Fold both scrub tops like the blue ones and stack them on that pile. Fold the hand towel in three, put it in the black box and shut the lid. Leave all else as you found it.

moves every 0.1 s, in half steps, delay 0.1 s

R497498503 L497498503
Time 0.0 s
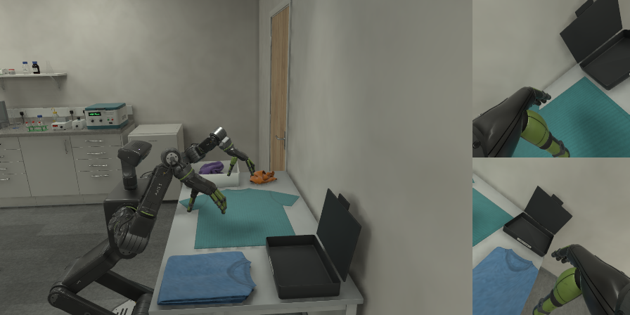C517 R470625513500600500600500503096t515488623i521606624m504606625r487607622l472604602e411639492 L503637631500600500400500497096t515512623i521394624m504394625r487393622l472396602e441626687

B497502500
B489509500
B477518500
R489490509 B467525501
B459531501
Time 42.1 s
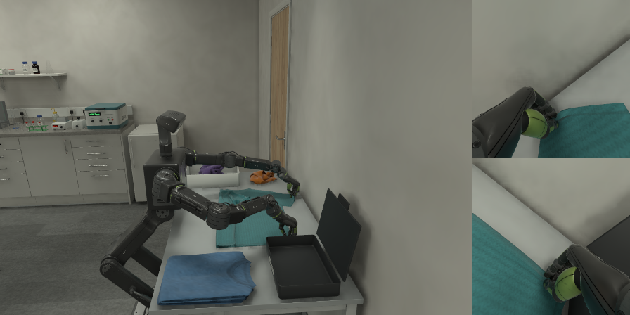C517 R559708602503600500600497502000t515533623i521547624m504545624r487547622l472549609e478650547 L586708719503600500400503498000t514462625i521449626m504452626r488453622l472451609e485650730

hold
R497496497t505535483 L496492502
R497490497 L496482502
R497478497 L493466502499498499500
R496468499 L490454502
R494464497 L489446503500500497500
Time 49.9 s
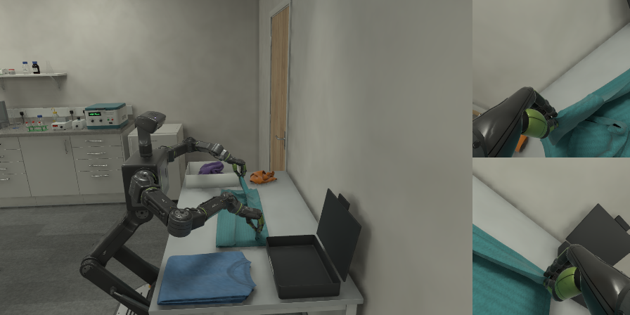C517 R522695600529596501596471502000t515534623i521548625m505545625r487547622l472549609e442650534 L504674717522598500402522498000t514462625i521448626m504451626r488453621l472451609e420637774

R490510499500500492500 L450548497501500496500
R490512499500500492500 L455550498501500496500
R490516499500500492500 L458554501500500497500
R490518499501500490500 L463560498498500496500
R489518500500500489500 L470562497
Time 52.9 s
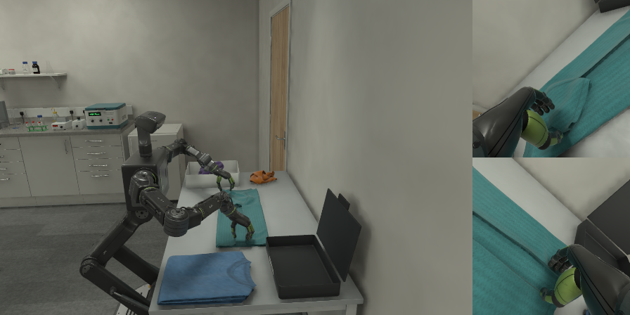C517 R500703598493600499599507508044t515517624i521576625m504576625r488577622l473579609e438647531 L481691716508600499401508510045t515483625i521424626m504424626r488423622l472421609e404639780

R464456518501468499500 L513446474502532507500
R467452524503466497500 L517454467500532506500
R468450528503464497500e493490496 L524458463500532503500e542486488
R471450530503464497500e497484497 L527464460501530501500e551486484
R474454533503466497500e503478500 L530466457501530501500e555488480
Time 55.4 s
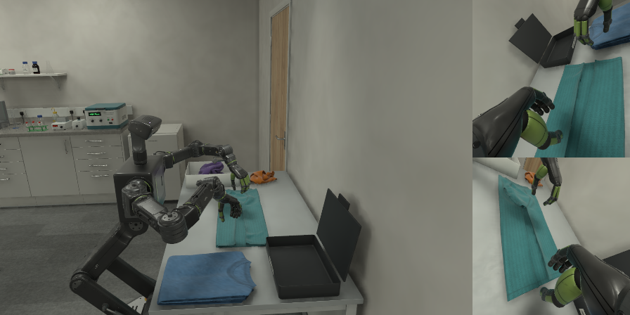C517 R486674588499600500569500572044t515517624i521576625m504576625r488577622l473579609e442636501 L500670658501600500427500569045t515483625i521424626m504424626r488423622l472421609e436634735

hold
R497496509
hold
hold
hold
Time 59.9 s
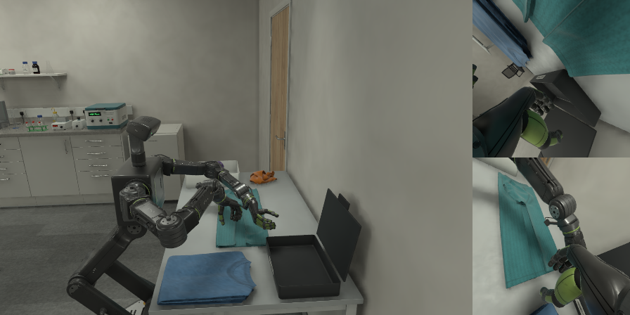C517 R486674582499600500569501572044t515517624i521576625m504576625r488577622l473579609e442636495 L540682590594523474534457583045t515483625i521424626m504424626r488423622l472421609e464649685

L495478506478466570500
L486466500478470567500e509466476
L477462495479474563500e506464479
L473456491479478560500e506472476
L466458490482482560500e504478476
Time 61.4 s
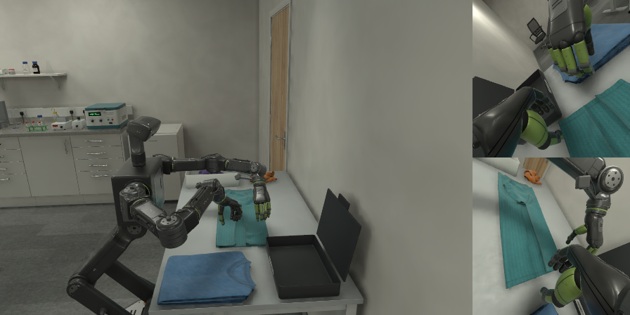C517 R486674583499600500569501572044t515517624i521576625m504576625r488577622l473579609e442636495 L522677598502600496498504600045t515483625i521424626m504424626r488423622l472421609e467636673

hold
L499498504
hold
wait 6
R496500504500492500500 L497498500
R495502509501484499500 L498502496
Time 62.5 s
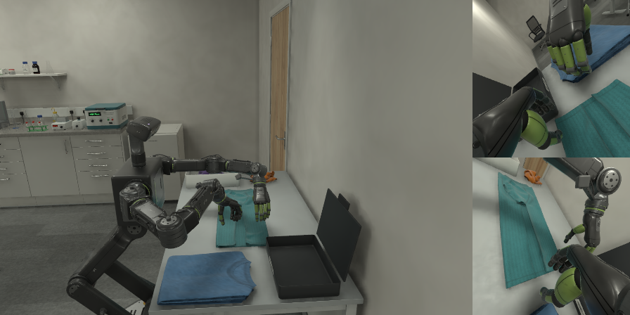C517 R486674583499600500569501572044t515517624i521576625m504576625r488577622l473579609e442636495 L522678599500600497497503600045t515483625i521424626m504424626r488423622l472421609e467638673

R493506510501476499500 L498508490
R492512512501468499500 L498514487500502500500
R490520513501464499500 L497518486
R490526513501464499500 L497520486
R492530514501464499500 L500524489
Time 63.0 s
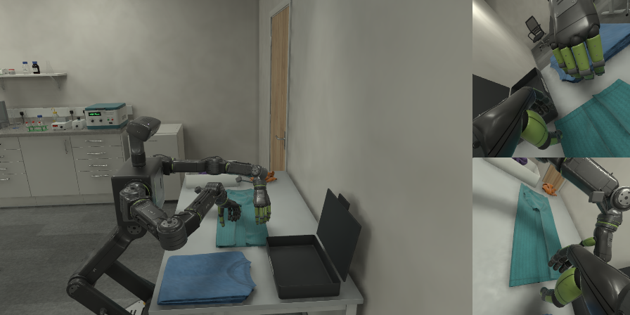C517 R485677585500600501550499587044t515517624i521576625m504576625r488577622l473579609e442639495 L522682596500600497498503600045t515483625i521424626m504424626r488423622l472421609e467639669

R492532514500464500500 L501528490
R493536513501464501500 L498530490
R495538511503466500500 L498534490
R496544507501468499500 L498536490
R496548507501470499500 L497538492
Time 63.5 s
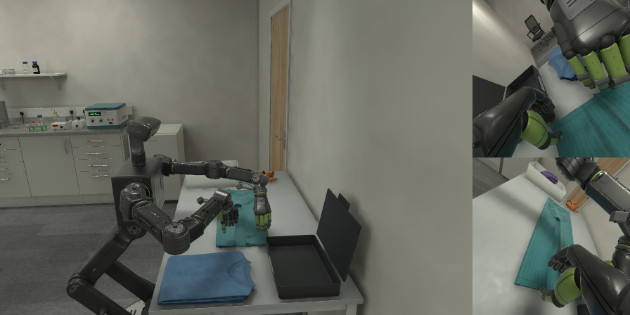C517 R484687588500600502519498598044t515517624i521576625m504576625r488577622l473579609e445645498 L522690593500600497498503600045t515483625i521424626m504424626r488423622l472421609e467644665

R496556507500476500500 L498544493
R497560506499484499500e507520513 L500548494
R497550506499490499500e505518510 L497544494
R500536503500494500500e502518507 L496544496r499491502
R501520499e500510503 L494544497r498489502
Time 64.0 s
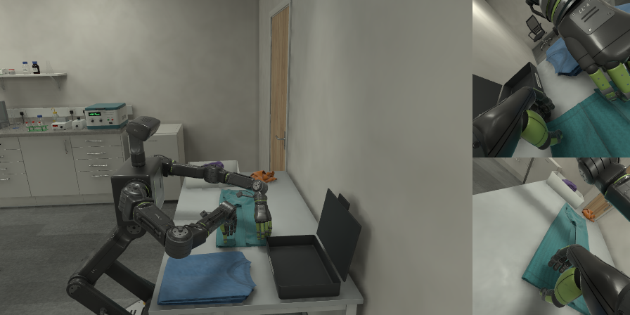C517 R483701590500600502499498600044t515517624i521576625m504576625r488577622l473579609e447651501 L523698591502600495497505600045t515483625i521424626m504424626r489432619l472421609e466649663

L494544497509502505500r498488503
L494542497r498486503
Lr497484503
Lr497483503l500499500
Lr497481504
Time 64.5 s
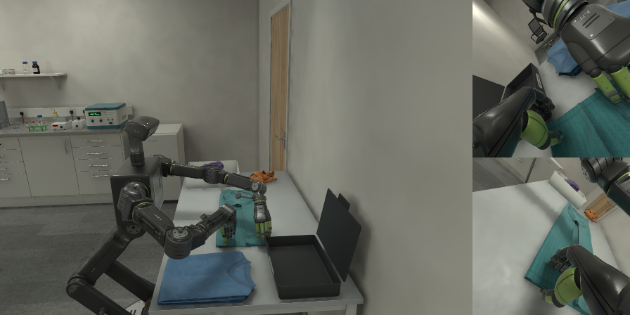C517 R482704590500600502498498600044t515517624i521576625m504576625r488577622l473579609e447652502 L523699591504600492497508600045t515483625i521424626m504424626r489433619l472422609e466650664

R507502496 Lr497480504
R510504495 Lr496479504
R510504495 Lr496477504
Lr496476503
Lr495474503
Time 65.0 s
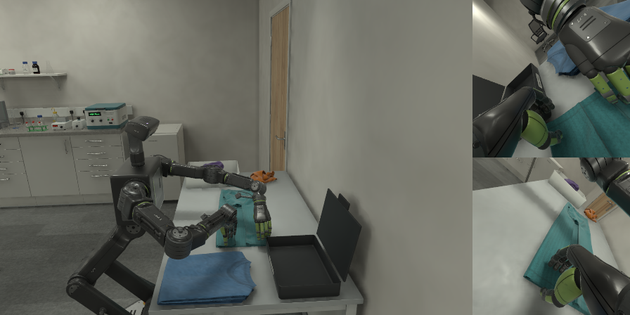C517 R483704590500600502498498600044t515517624i521576625m504576625r488577622l473579609e447652502 L523699591505600492497508600045t515483625i521424626m504424626r488431620l472421609e466650665

Lr495473503
Lr495472502
L497524494
R505502494 L496500499r494473501
L496482499r494475500e505472486
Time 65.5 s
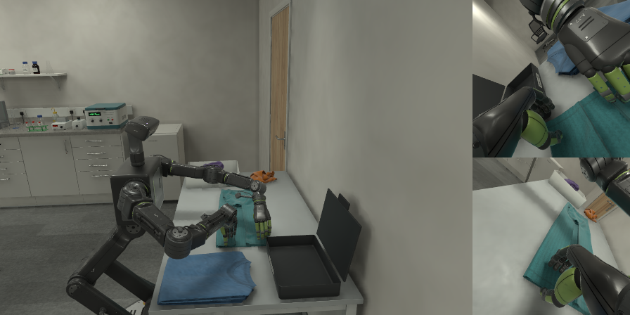C517 R483704590500600502498498600044t515517624i521576625m504576625r488577622l473579609e447653502 L523698593504600493497508600045t515483625i521424626m504424626r488425622l472421609e466650665

L497468497
L494468503r499494498
L492478503r499497499
Lr500500499
Lr504515500
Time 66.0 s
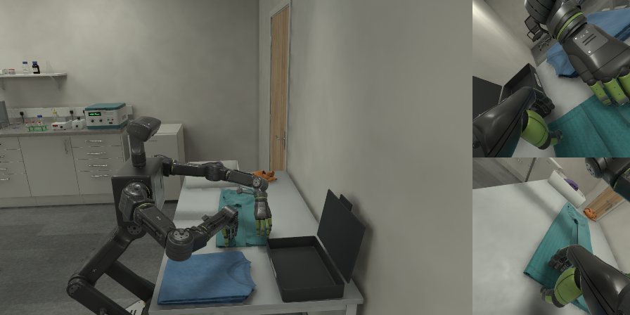C517 R484704589500600503499497600044t515517624i521576625m504576625r488577622l473579609e446652501 L523694592501600497498503600045t515483625i521424626m504424626r483402622l472421609e467645665

Lr505518500
Lr504517500
R497498503 L496498502r502509500
R496496504 L490498502
R496496504 L482500502
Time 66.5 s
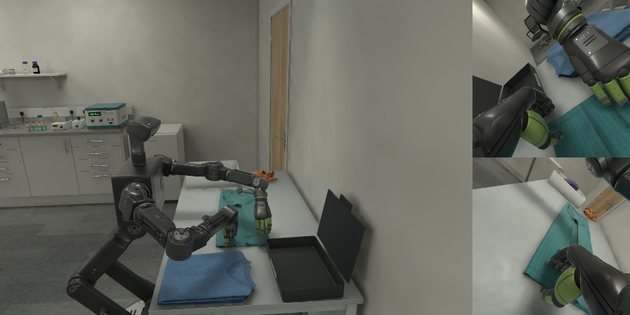C517 R484704589500600502498498600044t515517624i521576625m504576625r488577622l473579609e446652502 L522694592500600498498502600045t515483625i521424626m504424626r487421622l472421609e467645665

R495496506 L472502501
R495496506 L466504498
R494496503 L466508498
L470512497499498501500
R499500499 L480520495
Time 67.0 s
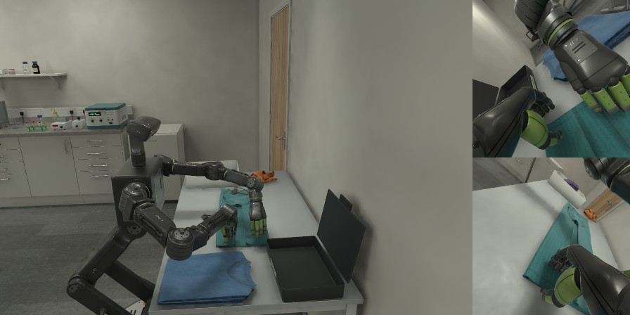C517 R483704590500600502498498600044t515517624i521576625m504576625r488577622l473579609e447652502 L516695592500600498498502600045t515483625i521424626m504424626r488423622l472421609e466647671

R501502499 L489526495500500500500
R500504500 L493532496
R499504501 L494532500
L497524503
R497502503 L497514503e500502497
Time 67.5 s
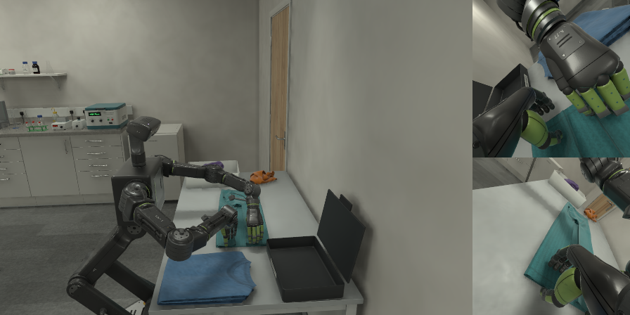C517 R483705589500600502498498600044t515517624i521576625m504576625r488577622l473579609e446653502 L513703591500600498497502600045t515483625i521424626m504424626r488423622l472421609e465651672

L499506501
L499500501
hold
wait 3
R496496502
R493496504
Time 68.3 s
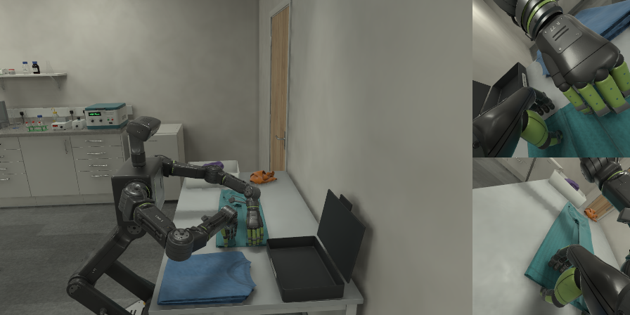C517 R483705589500600502498498600044t515517624i521576625m504576625r488577622l473579609e446653502 L513705591500600498497502600045t515483625i521424626m504424626r488423622l472421609e465652672

R495496506
R496496504
hold
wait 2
R497500503 L499500501
R497504503 L499502501
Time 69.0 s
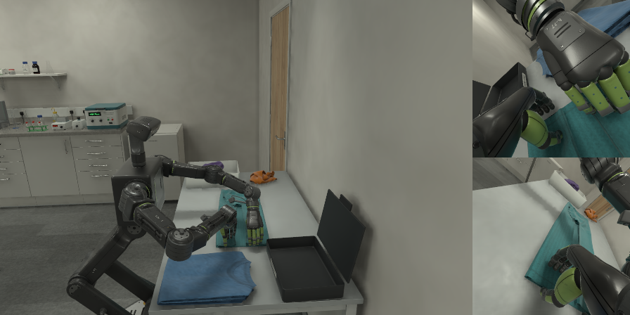C517 R483705590500600502498498600044t515517624i521576625m504576625r488577622l473579609e446653502 L513705591500600498497502600045t515483625i521424626m504424626r488423622l472421609e465652672

R499506501 L497504500
R499504501 L496504502
R499504501 L497504503
R497504503 L499504501
R499504501 L499504501
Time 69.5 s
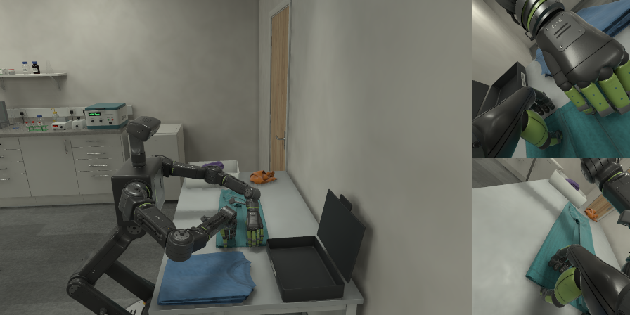C517 R483706590500600503498497600044t515517624i521576625m504576625r488577622l473579609e446653502 L513707591500600498497502600045t515483625i521424626m504424626r488423622l472421609e465653671

R499504501 L499504501
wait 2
R499500501i500500501
hold
Rt500505500i501496500m500496500r500495500l500496500 Lt500495500i500506500m500505500r500505500l500505500
Ri500495500m500495500 Lm500506500r500506500
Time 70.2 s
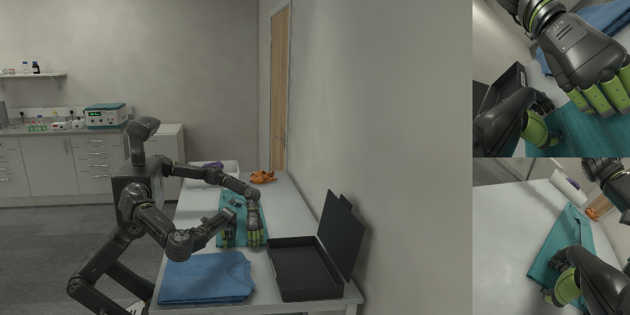C517 R483707590500600503498497600044t515517624i521576625m504576625r488577622l473579609e446654502 L513707591500600498497502600045t515483624i521424626m504424626r488423622l472421609e465653671

Ri500494500r500495500l500496500 Li500506500l500505500
Rt500504500i500495500m500495500r500495500l500496500 Lt500495500i500506500m500506500r500506500l500505500
R497502500t500504500i500495500m500495500r500495500l500496500 Lt500495500i500506500m500506500r500506500l500505500
Ri500494500r500495500l500495500 L497504500t500495500i500507500m500506500r500506500l500505500
R499504499t500504500i500494500m500495500r500495500l500495500 Lt501494500i500507500m500506500r500506500l500505500
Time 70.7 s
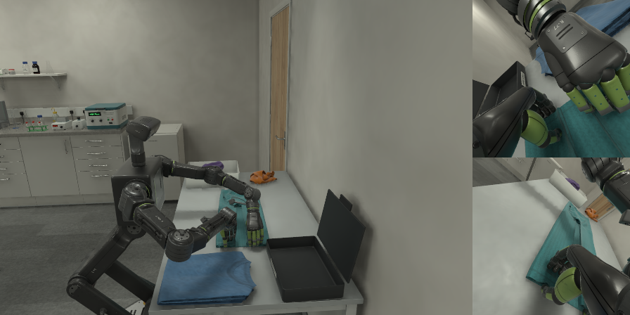C517 R482707590500600503498497600031t515523624i521570626m504570625r488569622l472572609e446654502 L513707591500600498497502600032t514479625i521433626m504432626r488431622l472429609e465653671

Rt500504500i500494500m500495500r500495500l500495500 Lt501494500i500507500m500506500r500506500l500505500
Rt500504500i500493499m500495500r500495500l500495500 Lt501494500i500507500m500506500r500506500l500505500
Rt500505500i500493499m500495500r500494500l500495500 Lt501493499i500507499m500506499r500506499l500505500
Rt500505500i500493500m500495500r500494500l500494500 Lt501493499i500508499m500506499r500506499l500505500
Rt500505500m500495500r500494500l500494500 Lt501493499i500507499m500506499r500506500l501505500
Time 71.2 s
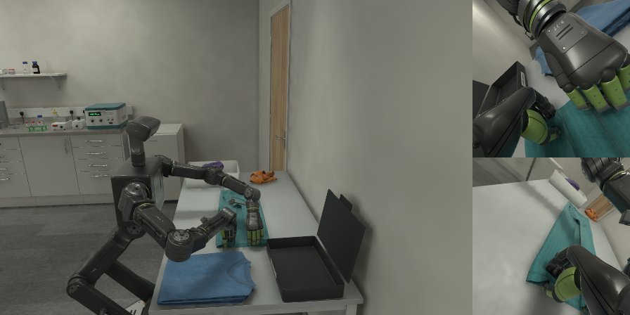C517 R482707590500600503498497600021t515528625i521563626m504564625r488562622l472565609e446654502 L513707591500600498497502600018t514474625i521442626m504441626r488440622l472436609e465653671

R499506499t500506500i500494500m500495500r500494500l500494500 Lt500494500i500506500m500505500l501505500
R499506499t500506500i500492499m500494500r500494500l500494500 Lt500494500i500506499m500505500r500505500l500505500
Rt500507500i500491499m500494500r500494500l500494500 L499506501t500496500i500506499m500505500r500506500l500505500
Rt501508499i500491499m500494500r500494499l500494500 L499506501t501499500m500506500l500505500
R497504497t501504499i500497499m500494499r500494499l501494500 Lt501496499i500502499m500504499r500505500l500506500
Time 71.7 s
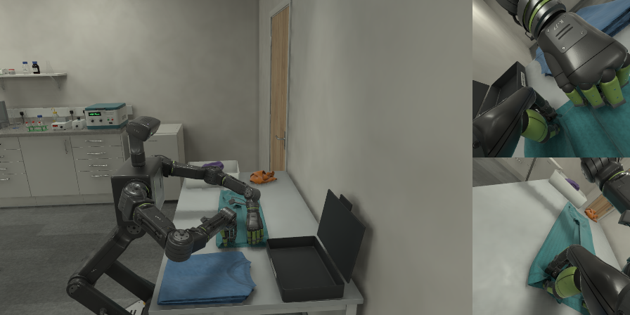C517 R483707591500600503498497600011t514532625i521557627m504559626r488553622l472556610e446654502 L513707591500600498497502600007t514470625i521450626m504448626r488448622l472444609e465653671

Rt501507498i500495498m500498499r500496499 Lt501490498i500503499m500502499l500506500
Rt501512497i499493497m500497498r500497500 L497504503t501485497i499505498m501503498
R499506499t502517495i499492497m500497498l500498500 L497504503t502483496i499506498m501503498
Rt502518495i499493497
hold
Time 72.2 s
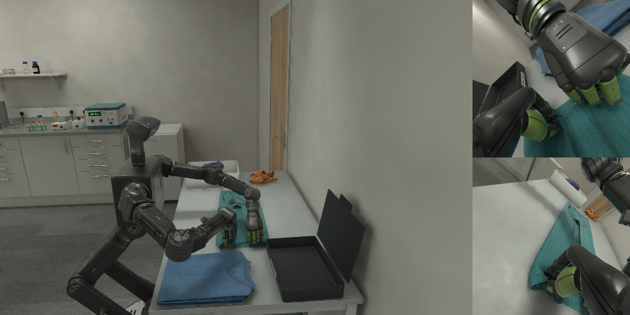C517 R483707590500600503498497600004t514534625i521551626m504554625r487548622l473549610e446654502 L513707591500600498497502600004t514468625i521451625m504449626r488453622l472451609e465653671

hold
R499504499t503525491i499489495m501495498 L499504501t503477492i499511495m500507496
Rt505537484i499482492m501492497 Lt504465485i498518492m500510495
R499502499t506543478i498478489m501490495 L499502501t506459479i497522489m501512493
hold
Rt506542478i499476488m501489495 Lt506459479i497522488m500513493
hold
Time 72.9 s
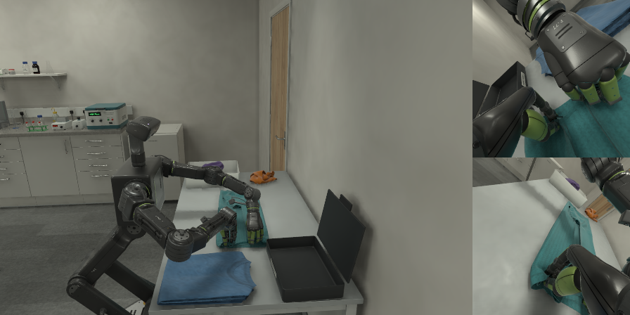C517 R483707590500600503498497600002t515536625i521553626m504554625r487549623l472549610e446654502 L513707591500600498497502600001t515467625i521452625m509449626r488453622l472451609e465653671

hold
R497500500
R499492501 L497492503
R499480501500498500500 L497482503
R497464503 L496466504
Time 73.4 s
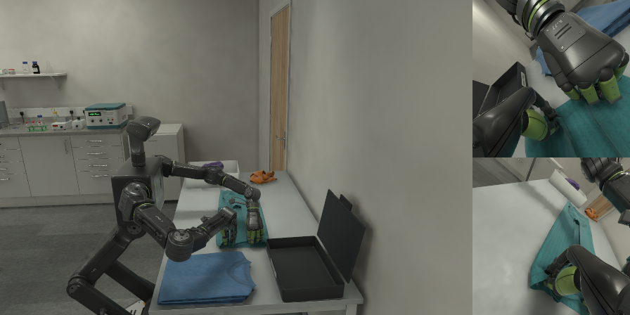C517 R483706590500600502498498600002t515537625i521553626m505555626r487549623l472549610e446654502 L513706591500600498497502600001t515466625i521451625m509449626r488453622l472451609e465653671

R499452504t505542478i497474488m500487494 L495454506m496513493
R499448504 L496448507
R499448504t505542477 L499448504
R499460501 L497458503
R500472503i497474487 L497470503
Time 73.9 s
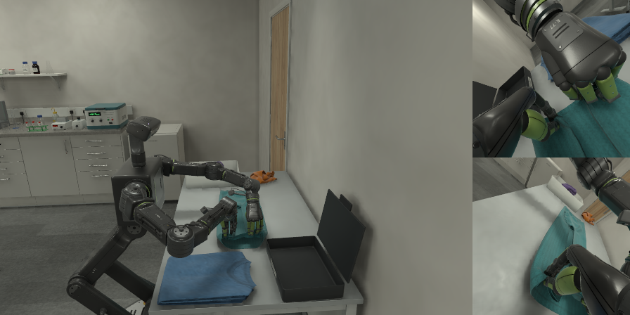C517 R483694591500600503498497600002t515537625i522552626m505555626r487548622l472549610e447650502 L513695592500600498497502600001t515466625i521451625m509449626r488453622l472451609e466647673

R499484501 L497484503
hold
hold
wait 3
R499506504 L499504499
R500516503 L499512499
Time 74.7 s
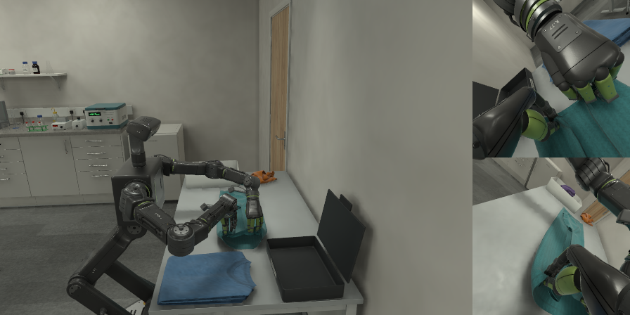C517 R483692591500600503498497600002t515537625i521553626m505555626r487548622l472549610e448648502 L513692592500600498497502600001t515466625i521451625m509449626r488453622l472451609e466646674

R499526501 L499524499
R499534499499502499500 L497532500e498512496
R499538499 L499536499499500499500
R500536500e499510501 L500536500
R499528501 L500530500
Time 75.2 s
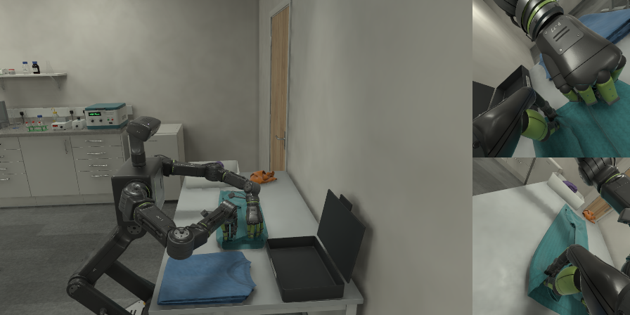C517 R483700590500600502499498600002t515537625i521553626m505555626r487548622l472549610e447652502 L513700591500600497498503600001t515466625i521451625m509449626r488453622l472451609e466649673

R497518503 L499520501
R497508503 L499510501
hold
R499498501 L497498503
hold
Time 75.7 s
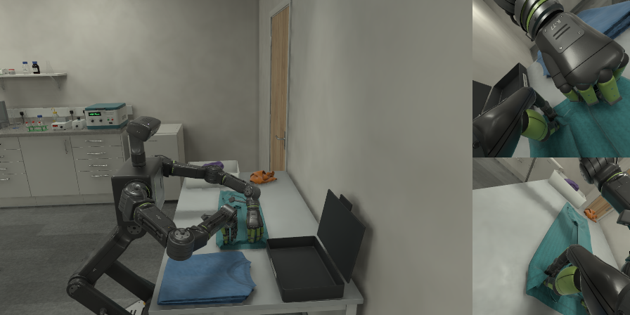C517 R483704590500600502498498600002t515537625i521553626m505555626r487547622l472549610e447653502 L513704591500600497498503600001t515466625i521451625m509449626r488453622l472451609e465652672

hold
hold
R498496490t505541478i497476488m499488493r500501500l500501500 L496490499t504462482i497521490m496512494r500499500l500499500
R498490479501500501500t503523490i499490496m499499497r499509501l497509501 L496482496t502478491i499506496m496501497r499489501l498490502
R495472479500508500500t500493499i500513500m499516499r498525501l498525501 L496468493501494501500t500505500i500482502m497483500r499477502l498477502
R493456485497518500500t500477500i499526499m501520500r499529501l499528500 L497454494501488501500t500521501i500471501m500473500r500469500l500470500
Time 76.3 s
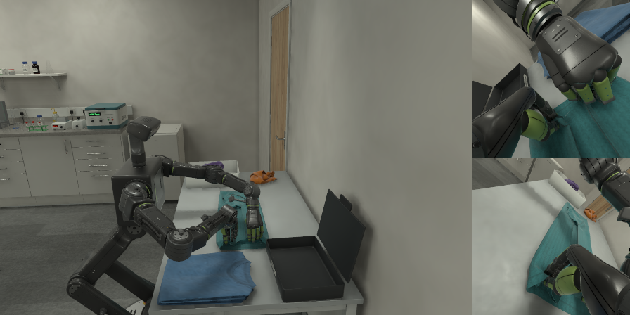C517 R483703588500600503498497600002t515537625i522554627m503556626r487549622l472550610e446653501 L513703590500600497497503600002t515466624i521451625m503448626r487451622l472449610e465651672

R488448492497522500500t500472500i499526498m501519500r500520500l502525498 L500444500503484500500t500526500i499467499m500475499r501479499
R487450499497526500500m500514500r502509498l502513498 L503442508503482500500t500520500i499481498m500484499l502489498
R486456503497530500500t500492499i500507499m500507499r501506498l502506499 L505448510503478500500t500507499i500494499m500494499r500495499l501494499e502460516
R487464505499532501500i500501500m500503500r501505499l501502500 L505460510501474501500e500460517
R489474503500534500500t500501500 L505472510500470500500t500499500e500468517
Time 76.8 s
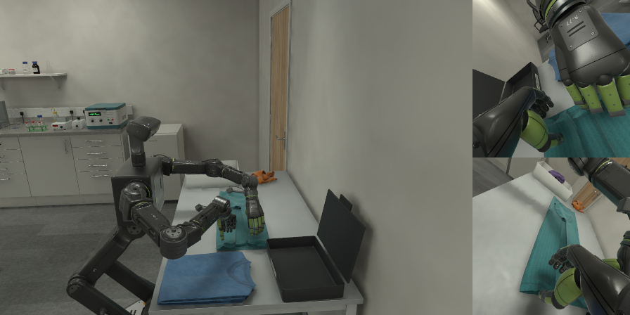C517 R481692586500600501520499598053t515512624i521581625m504580625r487577622l472582609e442646496 L514690590500600499482501598054t515488624i521418625m504419625r488422622l472420610e466642675

R492480500501534499500i500499500 L506478508500466500500e498476517
R492484500501534499500 L507482507500464500500r500499500
R492484500501534499500 L507482507500462500500
R490486502500534500500 L509484508500462500500
R489486503500534500500 L510484507500464500500
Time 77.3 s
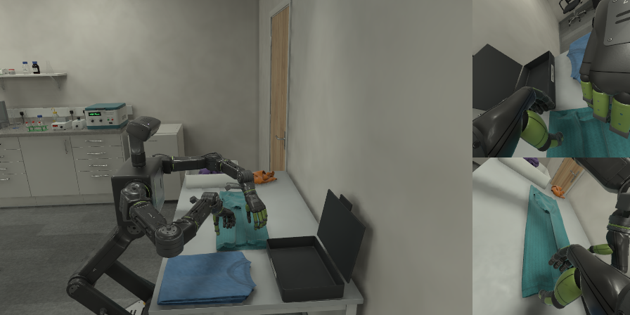C517 R479687586501600501547498588052t515513624i521580625m504581625r488581622l472583609e440644494 L516685592500600500455500590053t515487624i521419626m504419625r487419622l472417609e466635679

R492488503501534499500e504492504 L510486507500464500500
R493488502501534499500 L510488507500464500500
R493490502501534499500 L511488505500462500500
R492490503501534499500 L514490505500462500500e500476486
R493492502500534500500 L516490504500464500500
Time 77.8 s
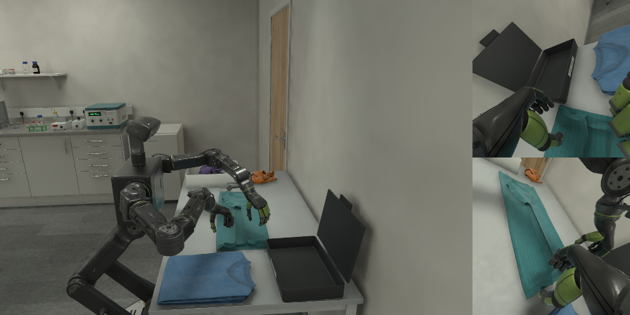C517 R477684586503600502574497567052t515513624i521580625m504581625r488581622l472583609e440642494 L519681593499600500425500566053t515487624i521419626m504419625r487419622l472417609e466629678

R494494503500534500500 L516490504501464499500
R496496504500534497500 L517492505501464499500
R496496504500534497500 L517494505500464500500
R494496503500534500500 L520496505500464500500
R494496503500532500500 L520496505500464500500
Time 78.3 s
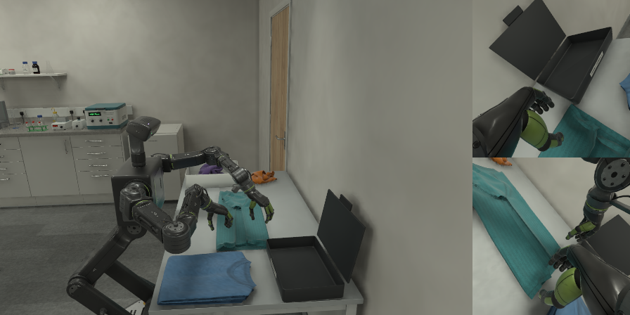C517 R477683586505600502592495540052t515513624i521580625m504581625r488581622l472583609e446643499 L524680594499600500407500537053t515487624i521419626m504419625r487419622l472417609e466625672

R497496503501526499500 L516496504500470500500
R497496503501518499500 L511496503501480499500
R497498503499510499500 L504498501501490499500
R497498503
L497498503
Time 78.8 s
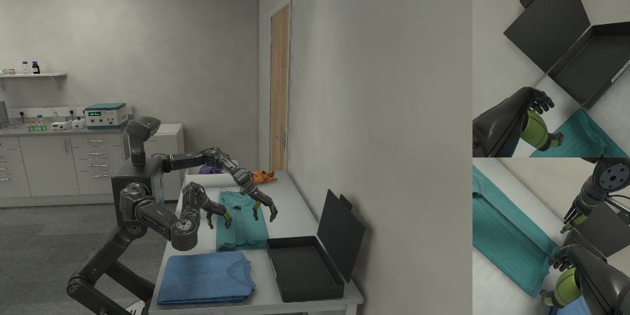C517 R476682586506600502598494519052t515513624i521580625m504581625r488581622l472583609e451644504 L529679595500600500401500515053t515487624i521419626m504419625r487419622l472417609e466624666

hold
L497498500
R499504504 L500506494500496500500
R500512506500502500500 L503516489499492501500
R499524507501504499500 L504528482499490501500
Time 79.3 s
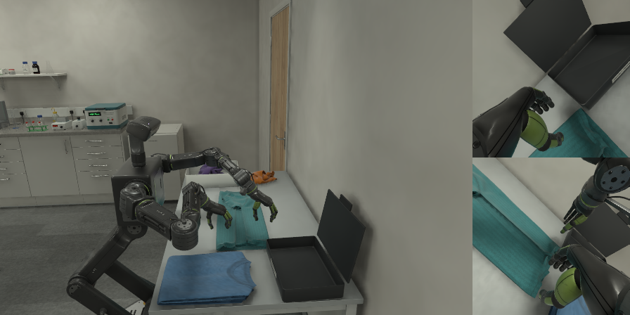C517 R476683587506600501598494519052t515513624i521580625m504581625r488581622l472583609e451644505 L529680594500600500401500514053t515487624i521419626m504419625r487419622l472417609e466625665

R499534507500504497500e503516506 L505538480500486503500e502538460
R496538507500504497500 L504544482500484503500e499548463
R496540507501504496500 L501548487500486503500e501552467
R497542506e497518503 L500548492500490503500e498552476
R497544506e493526502 L498548496e498550482
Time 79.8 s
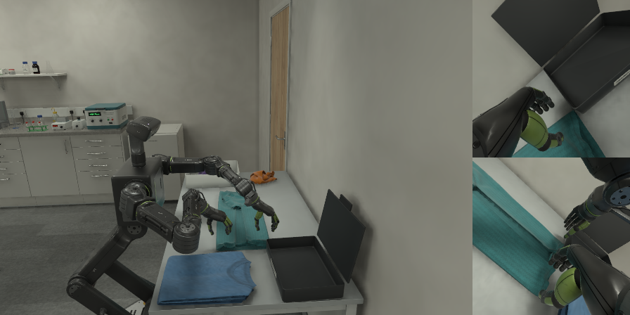C517 R476692588508600502598492516052t515513624i521580625m504581625r488581622l472583609e452650506 L530691589497600500400497502053t515487624i521419626m504419625r487419622l472417609e467634656

R497544503 L498548496500496500500
R499546501 L500548497
R499536499 L499538499500498500500
R497526500 L497526500
R497512503 L499512501
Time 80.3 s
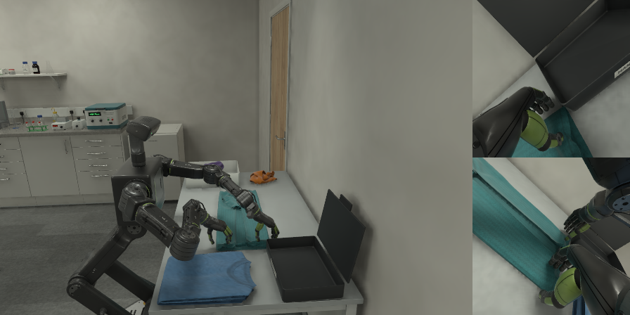C517 R476704588508600502598492516052t515513624i521580625m504581625r488581622l472583609e449656506 L530704588495600500400495498053t515487624i521419626m504419625r487419622l472417609e465644652

R497502503
hold
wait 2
R499500501 L497500503
R499504501 L497504503
R499506501 L497506503
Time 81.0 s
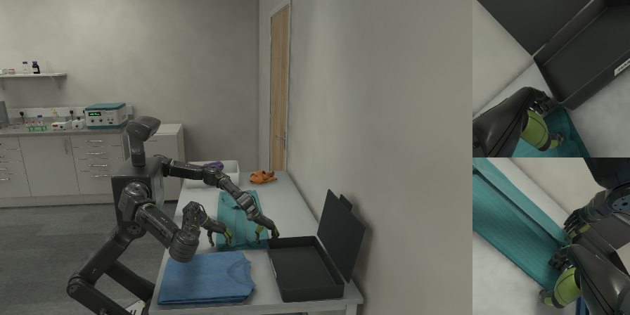C517 R476706588508600502598492516052t515513624i521580625m504581625r488581622l472583609e449658506 L531706588495600500400495498053t515487624i521419626m504419625r487419622l472417609e465646652

R499506501 L497504500
R499506501 L497506500
R499506501 L497506503
L497506503
hold
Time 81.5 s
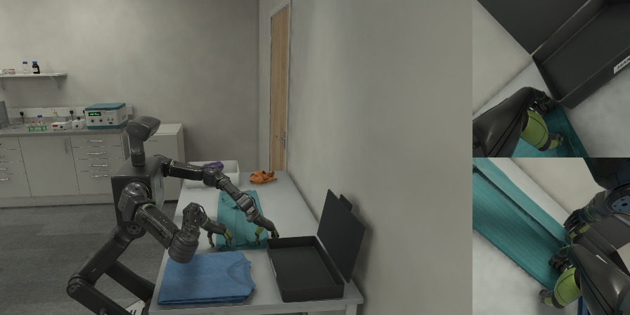C517 R476707588508600502598492516052t515513624i521580625m504581625r488581622l472583609e449658506 L530707588495600500400495498053t515487624i521419626m504419625r487419622l472417609e465647651

L499506501t500500501
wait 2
Rt501504501i500496501m500496500r500496500l500497500 Lt500497500i500504500m500503500r500504500l500503500
Rt500505500i500495500m500495500r500495500l500495500 Lt500496500i500505500m500505501r500505500l500504500
Rm500495500r500495500 Li500505500r500505500
Ri500494500m500495500r500495500l500495500 Lt500495500i500505500m500505500r500505500l500504500
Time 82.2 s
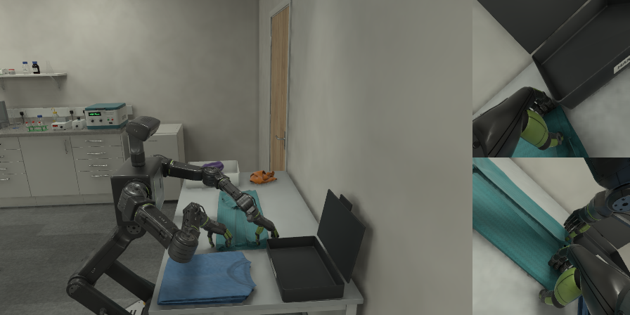C517 R476707588508600502598492516049t515514625i521578626m504578625r488578622l472580609e449658506 L530707588495600499400495498049t515486625i521422626m504422625r487422622l472419609e465647651

R500504500t501505500m500495500r500495500l500495500 Li500505500m500506500r500505500l500504500
Ri500495500m500495500r500495500l500495500 Li500505500m500506500r500505500l501504500
Rt501500500i500494500m500495500r500495500l500495500 Lt500494500i500506500m500505500r500505500l501504500
Rt500499500i500494500m500495500r500495500l500495500 Li500506500m500506500r500505500l500504500
Ri500495500m500495500r500495500l500495500 Li500506500m500506500r500505500l500504500
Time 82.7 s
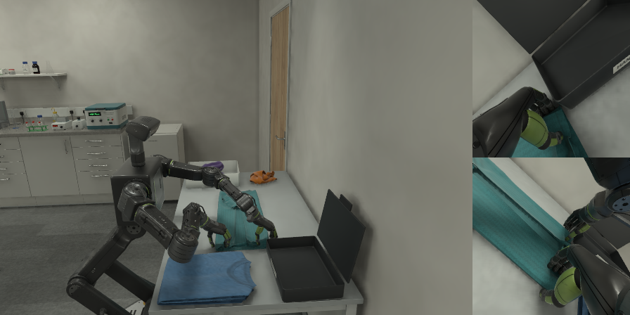C517 R476707588508600502598492516040t515516624i521571625m504571625r488571622l472573609e449658506 L530708587495600499400495498040t515485625i521430626m504430626r487429622l473425609e465647651

R499504501i500494500m500494500r500495500l500495500 Lt501498500i500506500m500506500r500505500l500504500
Ri500494500m500494500r500495500l500495500 Li500506500m500506500r500505500l500505500
Ri500494500m500494500r500495500l500495500 Li500506500m500506500r500505500l500505500
Ri500493499m500494499r500495500l500495500 Li500506500m500506500r500505500l500505500
Ri500493499m500494499r500495500l500495500 Li500506500m500506500r500505500l500506500
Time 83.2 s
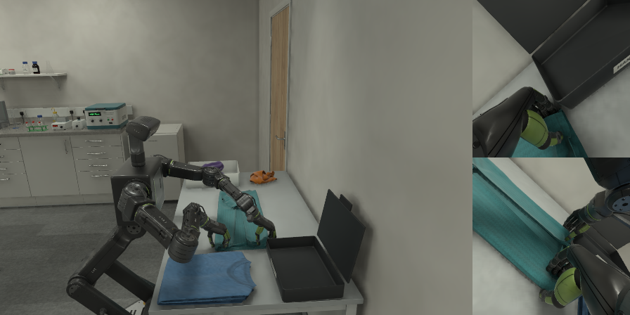C517 R476707588508600502598492515034t515514624i521563626m504564626r488563622l472565609e449658506 L530708587495600499400495498031t515485625i521439626m504439626r487437622l472432610e465647651

Ri500493500m500494500r500495500l500494500 Li500506500m500506500r500505500l500506500
R497506500i500495500m500495500r500495500l500494500 Li500507499m500506499r500505500l500506500
Ri500494500m500495500r500495500l501494500 Li500507499m500506499r500506500l500506500
Ri500493499m500494499r500494500l501494500 Li500506499m500506499r500506500l500506500
Ri500493499m500494500r500494500l500494500 Li500505499m500505500r500506500l500506500
